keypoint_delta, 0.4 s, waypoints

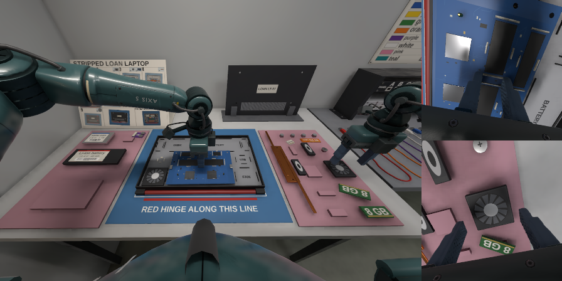R 437 341 293, 0 100 0, 100 0 -3, 77. L -31 362 313, 0 100 0, -1 0 100, 28. Base. Head -2 41. Camera 403, 0 66 75, 100 0 0

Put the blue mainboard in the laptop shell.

R499500500501501500501500500 L500504502501500472500499526 B500500500
